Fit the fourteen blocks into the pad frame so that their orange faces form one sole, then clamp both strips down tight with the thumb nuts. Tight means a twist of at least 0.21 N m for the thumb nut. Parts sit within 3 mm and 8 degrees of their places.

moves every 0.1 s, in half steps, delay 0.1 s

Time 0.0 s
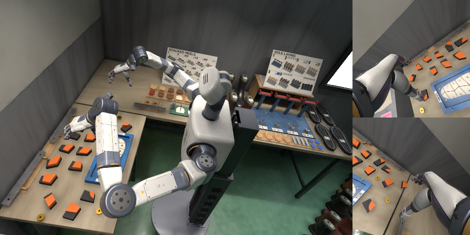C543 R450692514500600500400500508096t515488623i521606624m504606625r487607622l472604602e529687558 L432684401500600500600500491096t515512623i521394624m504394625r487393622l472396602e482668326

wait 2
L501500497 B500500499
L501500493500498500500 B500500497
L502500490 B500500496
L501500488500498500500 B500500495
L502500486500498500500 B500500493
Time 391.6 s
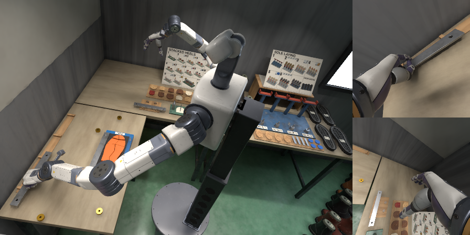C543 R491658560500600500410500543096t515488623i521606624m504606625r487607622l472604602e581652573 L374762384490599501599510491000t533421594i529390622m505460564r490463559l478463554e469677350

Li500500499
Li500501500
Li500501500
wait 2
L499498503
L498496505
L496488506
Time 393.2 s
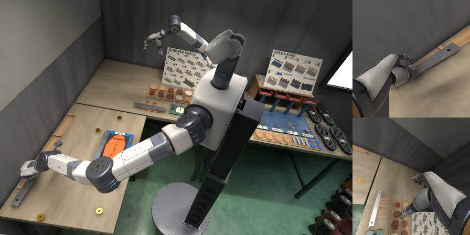C543 R491658560500600500410500543096t515488623i521606624m504606625r487607622l472604602e581652573 L371752390494600500599506491000t533421594i529390622m505460564r490463559l478463554e465672352

L495494507501500497500
hold
hold
hold
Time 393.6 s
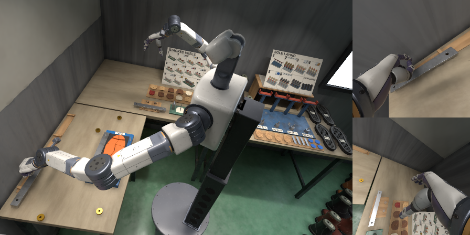C543 R491658560500600500410500543096t515488623i521606624m504606625r487607622l472604602e581652573 L371751392495600500599505490000t533421594i529390622m505460564r490463559l478463554e465671353

Lt500502502m500500501
Lt499516517i498501501m500502513
Lt494543530i497502502m500490541r500499501l500500501
Lt489569527i496503502m500459555r500499503l501500502
Lt486566513i497503502m501436543r500498506l501499504
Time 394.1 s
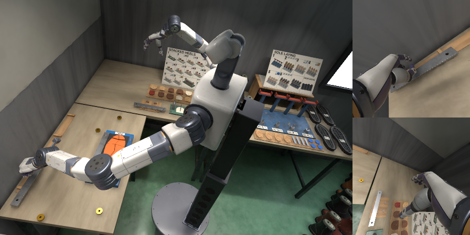C543 R491658560500600500410500543096t515488623i521606624m504606625r487607622l472604602e581652573 L371751392495600500599505490011t530450619i527391623m505457595r490462560l478463555e465671353

Lt488549499i498502501m501446518
Ll500499502
Lm500491499
Lr500499501l501499501
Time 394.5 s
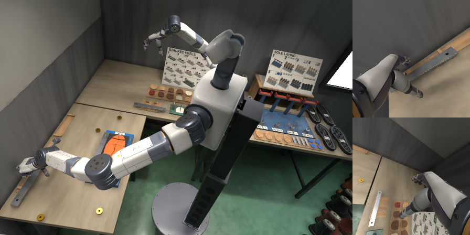C543 R491658560500600500410500543096t515488623i521606624m504606625r487607622l472604602e581652573 L371751392495600500599505490096t516508624i524394624m506397626r490460565l478462559e465671353

Lt499485501i500512501m500511500
L499500498
Lt500487500i500512500m500511500
Lt500490500i500511500m500512500
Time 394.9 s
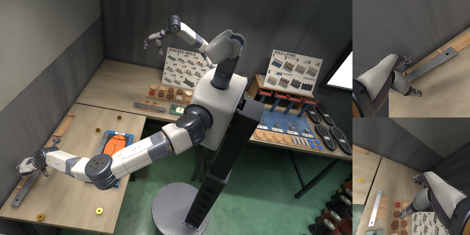C543 R491658560500600500410500543096t515488623i521606624m504606625r487607622l472604602e581652573 L370751392495600500599505490077t515497625i524406625m506405626r490460566l479461559e465671353

Lt500488500i500512500m500512500
Lt500493500i500511500m500512500
Lt500496500i500505500m500505500
Lt500501500i500501500m500501500
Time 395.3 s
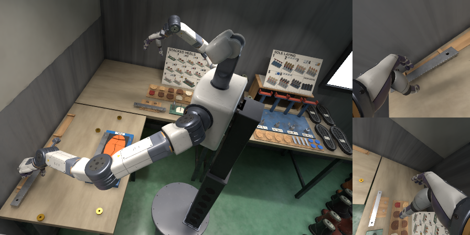C543 R491658560500600500410500543096t515488623i521606624m504606625r487607622l472604602e581652573 L370751391495600500599505490053t515487625i524419625m506418626r490460566l479461559e465671353

Lt500495499i500502499m500502499l500500499
Lt500498500i500502500m500503500l500501500
Lt500495500i500503500m500504500l500500499
Lt500501500i500500501m500501500l500500501
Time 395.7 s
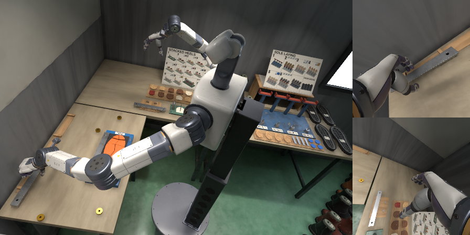C543 R491658560500600500410500543096t515488623i521606624m504606625r487607622l472604602e581652573 L370751391495600500599505490047t515484624i524422625m506422625r490460566l479461559e465671353

L498502501t500501500
L495502503
L491504505
L488506504
L487510505
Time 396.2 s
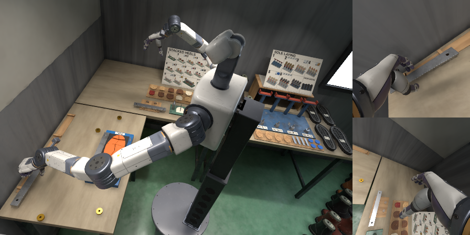C543 R491658560500600500410500543096t515488623i521606624m504606625r487607622l472604602e581652573 L369751392495600500599505490047t515484624i524422626m506422625r490459566l478461560e464672355

L483512506
L482514505
L486514503
L489512501
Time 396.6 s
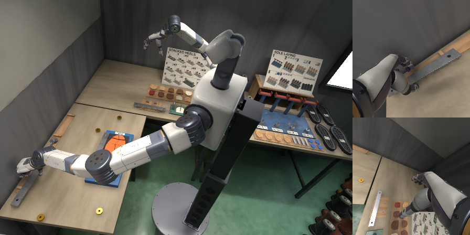C543 R491658560500600500410500543096t515488623i521606624m504606625r487607622l472604602e581652573 L366753393495600501599505490047t515484624i524422626m506422625r490459566l478461560e463674360

L492510502
hold
hold
hold
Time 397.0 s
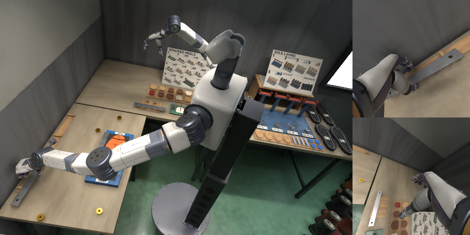C543 R491658560500600500410500543096t515488623i521606624m504606625r487607622l472604602e581652573 L365755393495600501599505490047t515484624i524422626m506422625r490459566l478461560e462675364

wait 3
L500502500
L499504498
L499508498
L499512498
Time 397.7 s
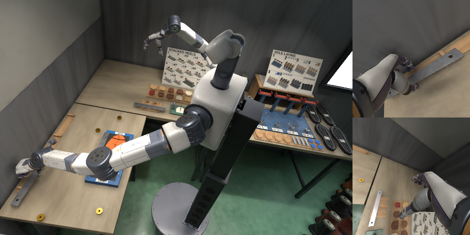C543 R491658560500600500410500543096t515488623i521606624m504606625r487607622l472604602e581652573 L365756393495600500599505490047t515484624i524422626m506422625r490459566l478461560e462676364

L501514497
L502512499
L500510500
L500510500
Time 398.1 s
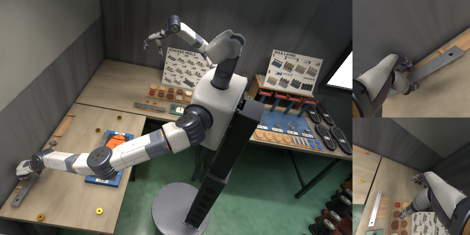C543 R491658560500600500410500543096t515488623i521606624m504606625r487607622l472604602e581652573 L365758393495600501599505490047t515484624i524422626m506422625r490459566l478461560e462677366

hold
L500504500
hold
hold
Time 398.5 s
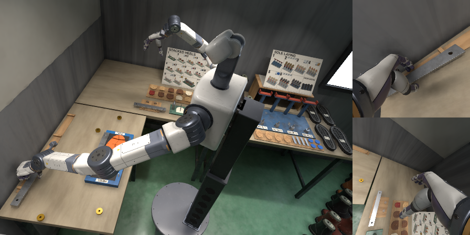C543 R491658560500600500410500543096t515488623i521606624m504606625r487607622l472604602e581652573 L365760393495600500599505490047t515484624i524422626m506422625r490459566l478461560e462678367

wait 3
Lt500495500i500506499m500505500
hold
Lt500495500i500506500m500505500
Lt500496500i500504500m500505500
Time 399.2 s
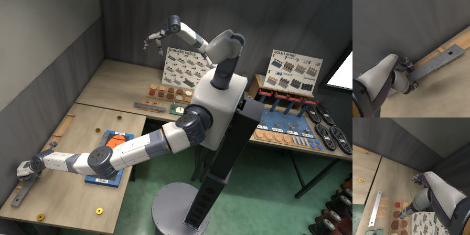C543 R491658560500600500410500543096t515488623i521606624m504606625r487607622l472604602e581652573 L365760393495600500599505490037t515479624i524428625m506427625r490459566l478461560e462678367

Lt500496500i500504500m500505500
Lt500496500i500505500m500505500
Lt500496500i500505500m500502500
Lt500498500i500501500
Lt500491498i499503499m500504499r500500498l501500498
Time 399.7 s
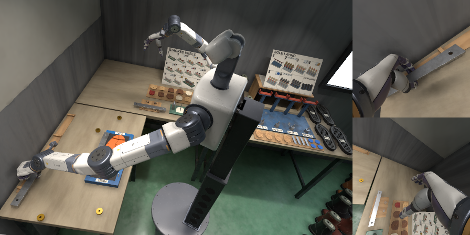C543 R491658560500600500410500543096t515488623i521606624m504606625r487607622l472604602e581652573 L365760393495600500599505490030t515476625i524432626m506432626r490459566l478461560e462678367

Lt501486496i499506498m500506497r500500497l501500497
Lt501484496i499507498m500507497r500500497
Lt501484496i499508498m500509497r500500497l501500497
Lr500500497
Lr500500497l500500498
